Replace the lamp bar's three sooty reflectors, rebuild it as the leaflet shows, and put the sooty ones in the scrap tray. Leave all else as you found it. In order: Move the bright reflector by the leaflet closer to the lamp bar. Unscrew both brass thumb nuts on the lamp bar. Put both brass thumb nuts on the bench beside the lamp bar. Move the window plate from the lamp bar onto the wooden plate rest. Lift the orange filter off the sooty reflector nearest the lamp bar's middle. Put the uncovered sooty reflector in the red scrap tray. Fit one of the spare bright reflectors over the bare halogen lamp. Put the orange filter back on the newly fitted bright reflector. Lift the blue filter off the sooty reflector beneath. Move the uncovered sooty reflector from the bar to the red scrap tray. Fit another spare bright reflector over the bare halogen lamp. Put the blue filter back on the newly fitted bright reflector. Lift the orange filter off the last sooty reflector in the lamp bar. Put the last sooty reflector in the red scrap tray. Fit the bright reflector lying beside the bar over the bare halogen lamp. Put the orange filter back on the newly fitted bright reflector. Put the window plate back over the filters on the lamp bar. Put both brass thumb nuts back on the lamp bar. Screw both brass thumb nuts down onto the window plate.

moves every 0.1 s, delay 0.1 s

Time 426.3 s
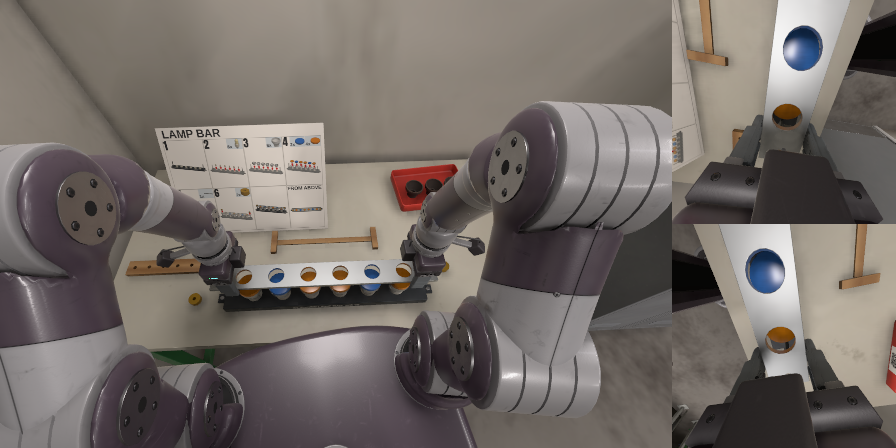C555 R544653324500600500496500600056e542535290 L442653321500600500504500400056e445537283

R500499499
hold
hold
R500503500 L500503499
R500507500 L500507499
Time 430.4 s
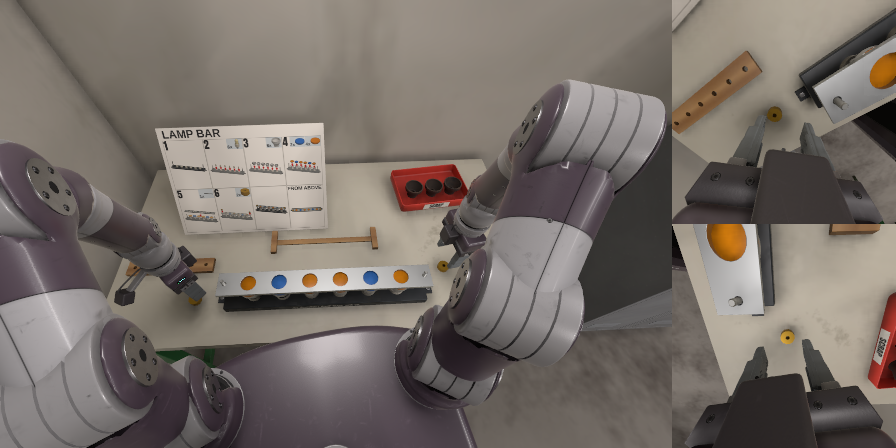C555 R571663339499600499477500597046e558544310 L412664319501600500582499443046e427546291

R506530502501495498500 L491525498500478501500
R502514500 L497512498
hold
hold
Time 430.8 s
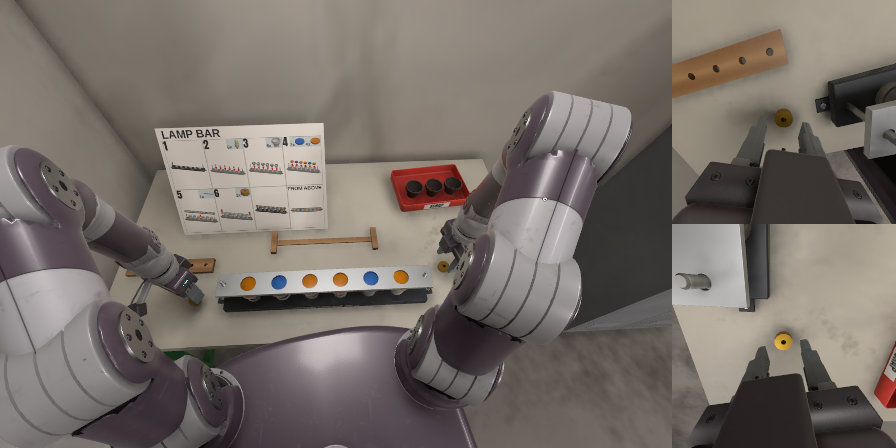C555 R572671340500600500473500596046e560550315 L410671318501600500592499460046e424550294

R499500499 L500499499500500501500
hold
R500500499
hold
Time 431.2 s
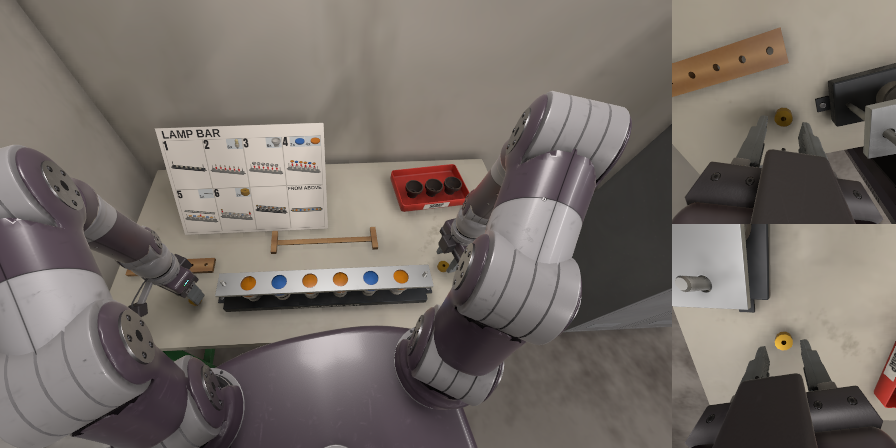C555 R572671340500600500473500596046e560550315 L410671319500600500592500460046e424550295

hold
hold
R500507499 L499507500
R501515499 L499515500
R501520499 L500520500
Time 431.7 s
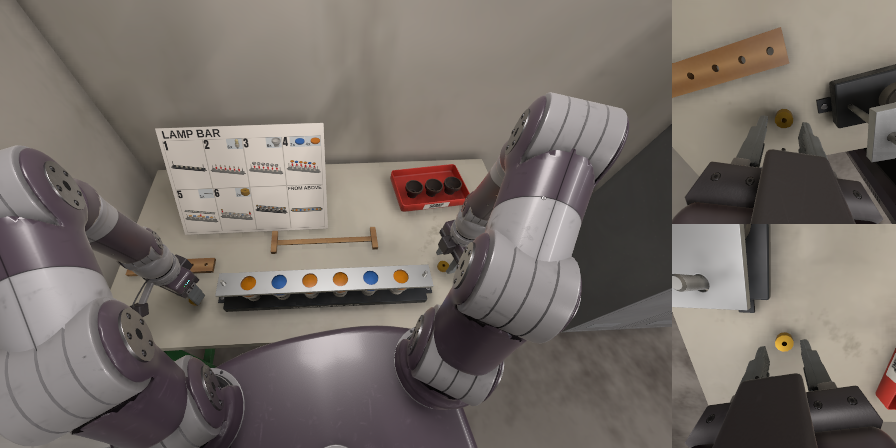C555 R572675340500600500473500596046e561552317 L409674319500600500592500460046e423552297

R501519500 L500520500
R500515499 L500516499
R500509499 L500509498
L500504498
